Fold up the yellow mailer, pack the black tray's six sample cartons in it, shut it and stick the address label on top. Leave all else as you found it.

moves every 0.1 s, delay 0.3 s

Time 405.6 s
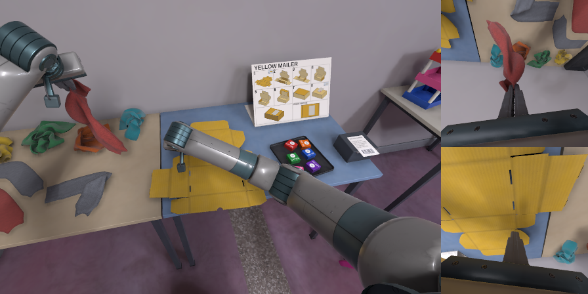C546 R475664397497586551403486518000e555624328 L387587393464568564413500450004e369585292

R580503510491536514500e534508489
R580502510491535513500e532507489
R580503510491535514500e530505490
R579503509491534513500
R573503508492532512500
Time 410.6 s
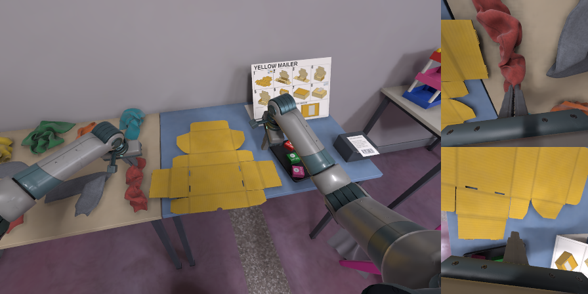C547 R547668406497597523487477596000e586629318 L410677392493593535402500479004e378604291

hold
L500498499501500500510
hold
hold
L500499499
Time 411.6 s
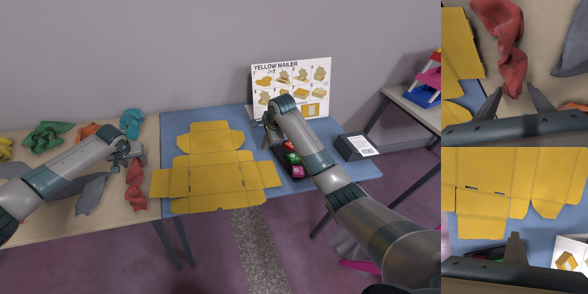C547 R547668406497597523487477596000e586629318 L410679394493593536402501479071e380605291

L495473520
L494479524
L495484523
L496490517
hold
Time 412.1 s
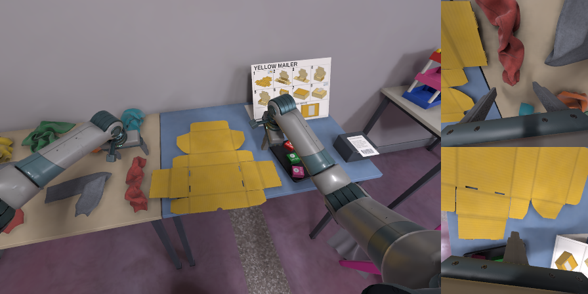C546 R547668406497597523487477596000e586629318 L409668400493593536402501479101e381598296

hold
hold
hold
hold
hold
L500499499
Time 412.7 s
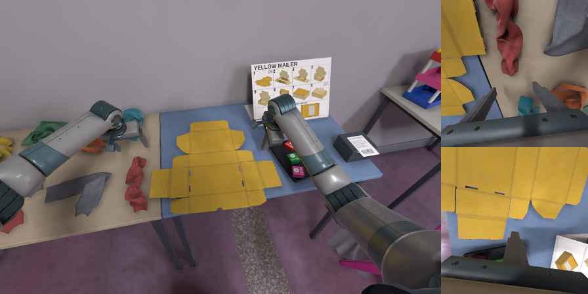C547 R547668406497597523487477596000e586629318 L408666405493593536402501479101e383596299

L499499499
hold
L499499499
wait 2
L503498491499500500480
L506498480497500499500
L510497463493500499500
L514496447490500498500
L518495435488499497500e480501483
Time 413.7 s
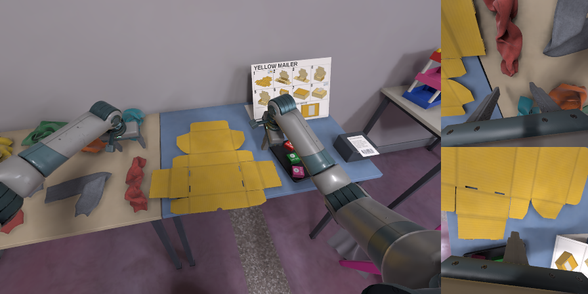C547 R547668406497597523487477596000e586629318 L408665402493594535402501479081e382597298

L520495429488499497490e479501481
L521499428487499497500
L521505428486499497500
L520514433487499497500
L519521438488499497500
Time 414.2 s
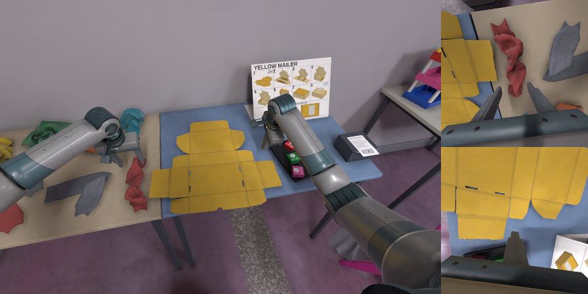C546 R547668406497597523487477596000e586629318 L416664376496598520403501477071e373598290

L516526445489499497500
L513527453490499498500
L509527468493499498500e501512492
L506526482
L502523493
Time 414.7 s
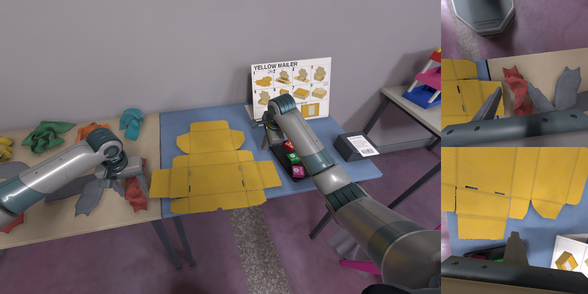C546 R547668407497597523487477596000e586629318 L424673350500600503403501476071e370604281

L501520497499500500500
L501515498
L501509499500500500485
L500505500
hold
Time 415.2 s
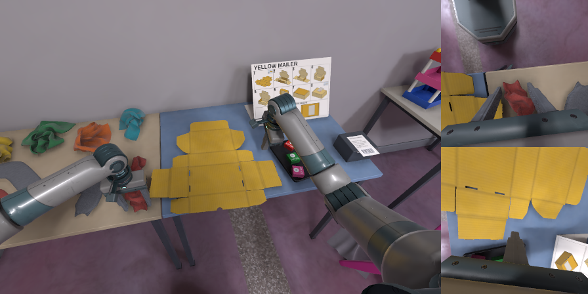C546 R547668407497597523487477596000e586629318 L425683345501600499403500475071e371608279

hold
hold
hold
hold
hold
L500500499
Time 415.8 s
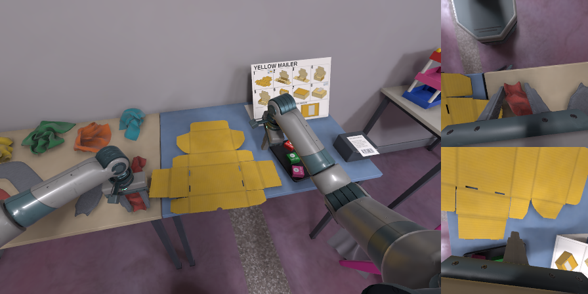C546 R547668407497597523487477596000e586629319 L425684345501600499403500475056e371609280

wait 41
L500500499500500500490
L500500499500500500490
L500501499500500500495
L500500499
hold
hold
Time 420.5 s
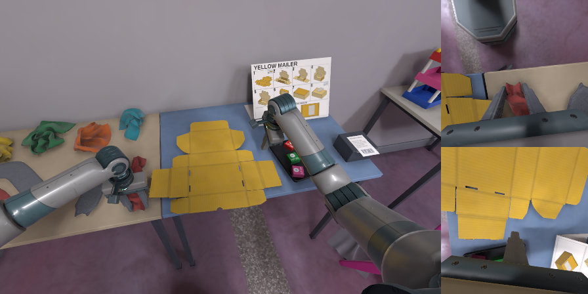C546 R547668407497597523487477596000e586629319 L425684345500600499403500475046e371609279

L500500499500500500490
L500500499500500500490
L500500499500500500495
hold
hold
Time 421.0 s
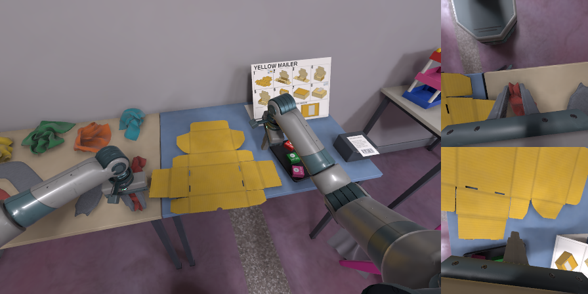C546 R547668407497597523487477596000e586629319 L425684345500600499403500475030e371609279

hold
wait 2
L501500499500500500490
L501500499500500500490
L501500499500500500495
hold
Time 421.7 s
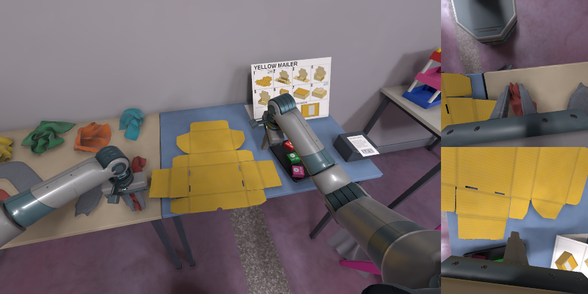C546 R547668407497597523487477596000e586629319 L425684345500600499403500475015e371609279

L500500499
hold
L500500499500500500495
L500500499500500500495
hold
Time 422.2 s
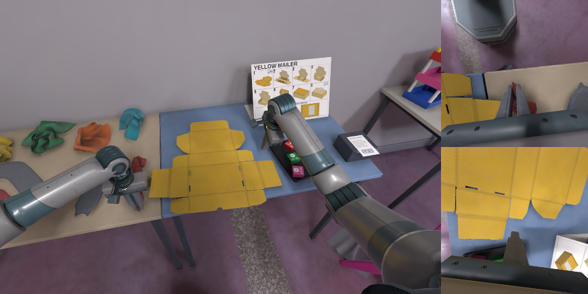C546 R547668407497597523487477596000e586629319 L425684345500600499403500475010e371609279

hold
hold
L500500499500500500490
hold
hold
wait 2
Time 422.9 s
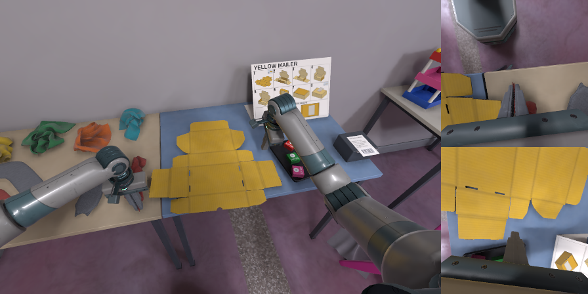C546 R547668407497597523487477596000e586629319 L425684345500600499403500475005e371609279

L500492499
L499482500
L499470500
L499462500
L499457501501501500500
L498453504503500501500
L496446508506500501500
L495440511508500502500e490472508
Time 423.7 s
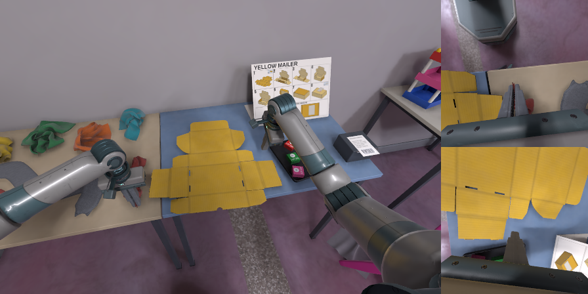C546 R547668407497597523487477596000e586629319 L425674346501600500403500475005e369604281

L491436513509500502500
L489434513510500502500
L489435513510500502500
L490435513510500502500
L489436514510500503500
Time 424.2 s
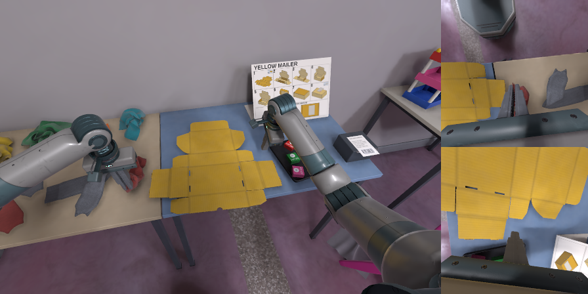C546 R547668407497597523487477596000e586629318 L422649350498599511403501475005e363592283

L489436515511500504500
L487436516512501506500e494461508
L485435517512501507500e491452506
L484435519513501507500e493454505
L484436519513501507500
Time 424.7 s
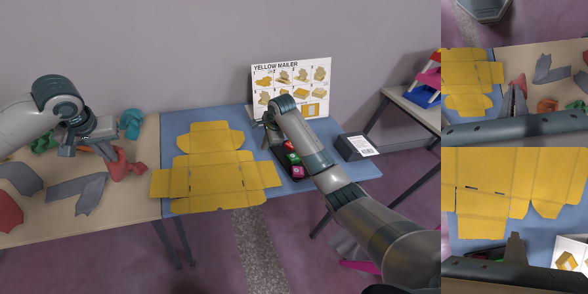C546 R547668407497597523487477596000e586629318 L417620357494596527403501475005e360579285

L484436520513501508500
L484435520513500508500e497460502
L484435520513500508500e496457500
L484438519513500508500
L488451515511501506500
